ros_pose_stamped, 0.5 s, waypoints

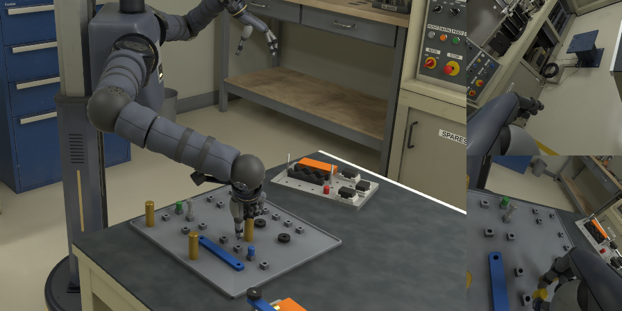R 344 -543 63, 0 0 -100, 9 100 0, 3, tips 15 33 124, 17 59 125, 6 44 68, -10 40 60, -21 39 55. L 423 293 256, 0 0 -100, -100 0 0, 96, tips 15 12 123, 21 -106 124, 4 -106 125, -12 -107 122, -28 -104 102. Base. Camera 275 -1794 802, 4 91 -41, 100 -3 3
right_pose: {position: {x: 0.3443, y: -0.5433, z: 0.0627}, orientation: {x: 0.044, y: 0.999, z: 0.000, w: 0.001}}
right_gripper: {position: 0.0030}
right_thumb: {thumb_x: 0.0146, thumb_y: 0.0333, thumb_z: 0.1236}
right_index: {index_x: 0.0169, index_y: 0.0585, index_z: 0.1248}
right_middle: {middle_x: 0.0062, middle_y: 0.0442, middle_z: 0.0680}
right_ring: {ring_x: -0.0098, ring_y: 0.0399, ring_z: 0.0602}
right_little: {little_x: -0.0210, little_y: 0.0395, little_z: 0.0546}
left_pose: {position: {x: 0.4227, y: 0.2929, z: 0.2560}, orientation: {x: 0.707, y: -0.707, z: 0.000, w: 0.000}}
left_gripper: {position: 0.0960}
left_thumb: {thumb_x: 0.0151, thumb_y: 0.0120, thumb_z: 0.1231}
left_index: {index_x: 0.0211, index_y: -0.1057, index_z: 0.1242}
left_middle: {middle_x: 0.0040, middle_y: -0.1062, middle_z: 0.1253}
left_ring: {ring_x: -0.0125, ring_y: -0.1069, ring_z: 0.1215}
left_little: {little_x: -0.0281, little_y: -0.1044, little_z: 0.1022}
base: {forward: 0.0000, left: 0.0000, turn_left: 0.000}

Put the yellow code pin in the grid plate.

right_pose: {position: {x: 0.3882, y: -0.4661, z: 0.1333}, orientation: {x: 0.011, y: 1.000, z: -0.001, w: -0.001}}
right_gripper: {position: 0.0000}
right_thumb: {thumb_x: 0.0176, thumb_y: 0.0484, thumb_z: 0.1186}
right_index: {index_x: 0.0186, index_y: 0.0436, index_z: 0.1190}
right_middle: {middle_x: 0.0062, middle_y: 0.0442, middle_z: 0.0640}
right_ring: {ring_x: -0.0098, ring_y: 0.0415, ring_z: 0.0565}
right_little: {little_x: -0.0210, little_y: 0.0400, little_z: 0.0524}
left_pose: {position: {x: 0.4227, y: 0.2933, z: 0.2560}, orientation: {x: 0.707, y: -0.707, z: 0.000, w: 0.000}}
base: {forward: 0.0001, left: 0.0000, turn_left: 0.000}
